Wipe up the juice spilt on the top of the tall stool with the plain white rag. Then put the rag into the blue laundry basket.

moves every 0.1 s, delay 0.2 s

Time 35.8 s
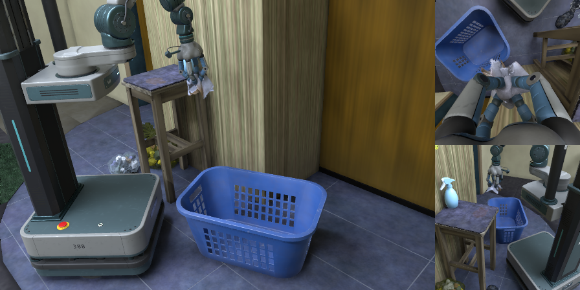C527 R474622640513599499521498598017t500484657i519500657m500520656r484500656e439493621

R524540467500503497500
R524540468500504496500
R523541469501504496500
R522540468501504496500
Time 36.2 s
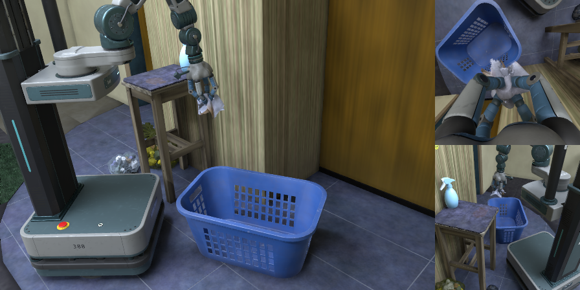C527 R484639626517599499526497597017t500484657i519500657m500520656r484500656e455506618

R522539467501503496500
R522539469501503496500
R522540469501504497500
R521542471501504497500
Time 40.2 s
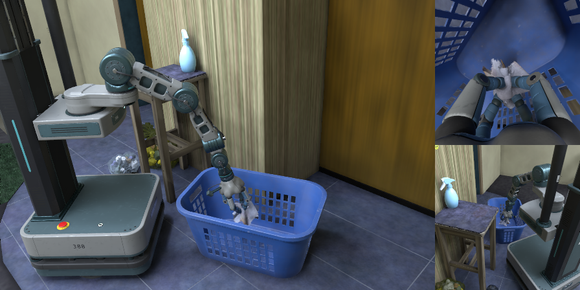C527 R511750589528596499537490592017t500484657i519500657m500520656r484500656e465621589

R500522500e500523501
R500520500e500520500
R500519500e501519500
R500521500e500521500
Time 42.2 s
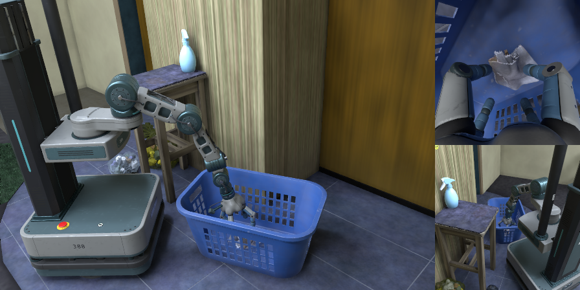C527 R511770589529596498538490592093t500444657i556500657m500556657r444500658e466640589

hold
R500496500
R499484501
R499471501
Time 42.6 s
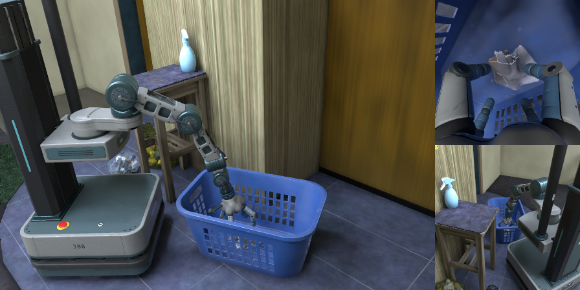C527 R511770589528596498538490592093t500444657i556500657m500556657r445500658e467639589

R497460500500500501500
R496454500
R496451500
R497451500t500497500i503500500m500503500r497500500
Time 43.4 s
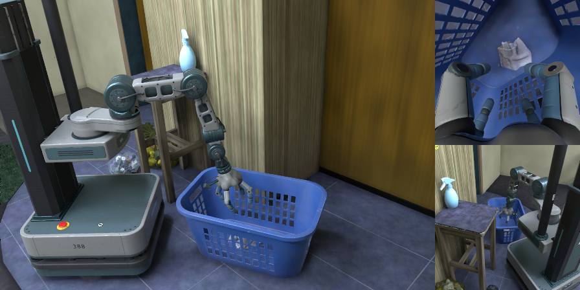C527 R508733589529596498538490592101t500440658i560500657m500559657r441500658e473600590

R492450502t500486500i515500500m500515500r485500500
R491450501t500492500i509500500m500509500r491500500
R491451500t500484500i518500500m500518500r482500500
R492455499t500493500i508500500m500508500r492500500
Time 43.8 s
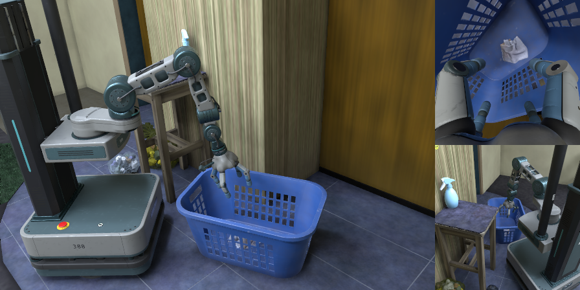C527 R504712590528596498538490592130t500425658i574500658m500574658r426500658e467579590

R493464500t500488500i514500500m500514500r485500499
R495476501t500492500i511500499m500511499r489500499
R498489501t500491500i509500500m500509500
R500497500i504500500m500504500r497500500
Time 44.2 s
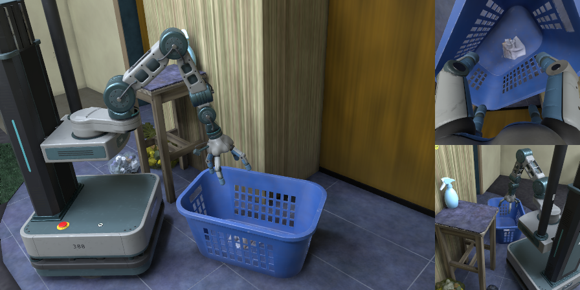C527 R501696590528596498538490592160t500411658i590500658m500590658r410500657e459566589

hold
hold
hold
hold
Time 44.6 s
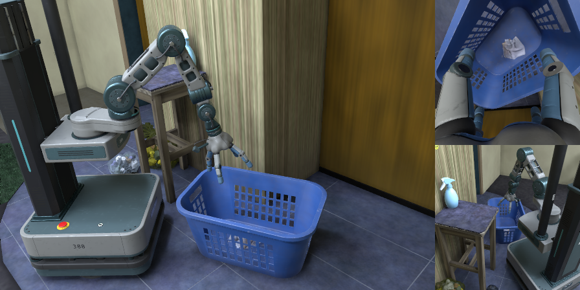C527 R501696590528596498538491592161t500406658i594500658m500594658r407500657e458565588

hold
hold
hold
hold
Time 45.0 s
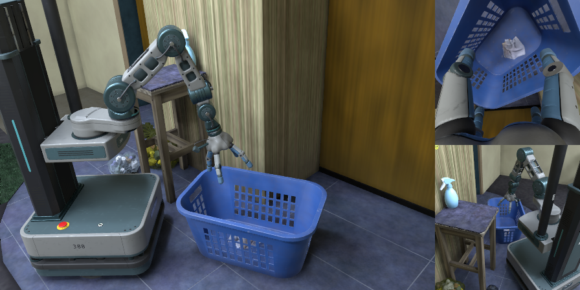C527 R501696590528596498538491592161t500406658i594500658m500594658r407500657e458565588

hold
hold
hold
hold
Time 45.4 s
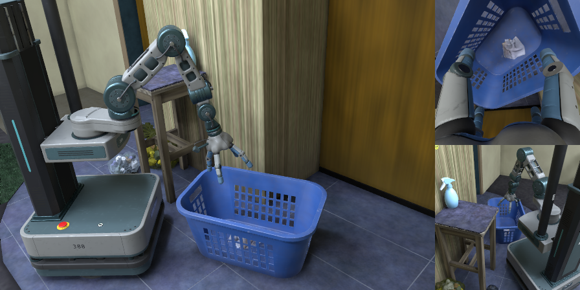C527 R501696590528596498538491592161t500406658i594500658m500594658r407500657e458565589

hold
hold
hold
hold
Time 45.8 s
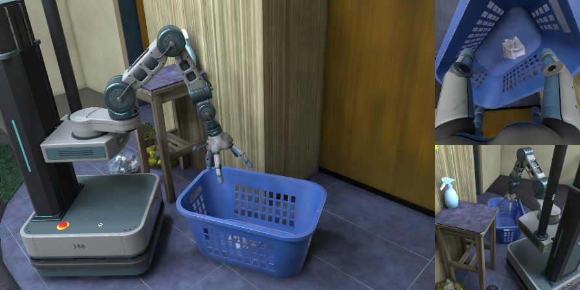C527 R501696590528596498538491592161t500406658i594500658m500594658r407500657e458565589

done
